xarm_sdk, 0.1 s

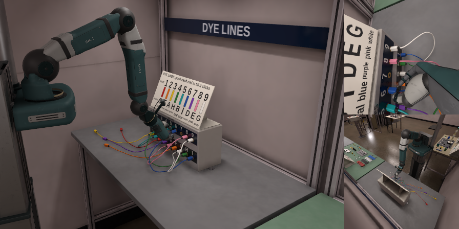R 577 156 155, 67 64 -38, 10 -58 -81, 12, tips 15 28 124, 15 66 125, 6 44 74. Base. Camera 89 -1151 737, 34 88 -34, 93 -36 -1
arm.set_servo_cartesian([576.9, 156.4, 154.6, -115.0, -27.0, -34.3])
arm.set_gripper_position(107)
arm.move_thumb(15.5, 27.6, 123.6)
arm.move_index(15.5, 65.7, 124.9)
arm.move_middle(6.1, 43.7, 73.6)
base.move(0.0, 0.0, 0.0)

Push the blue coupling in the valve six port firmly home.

arm.set_servo_cartesian([585.5, 164.0, 149.2, -115.6, -26.4, -33.7])
arm.set_gripper_position(42)
arm.move_thumb(15.5, 31.6, 123.6)
arm.move_index(16.0, 61.2, 124.5)
arm.move_middle(6.5, 44.0, 73.7)
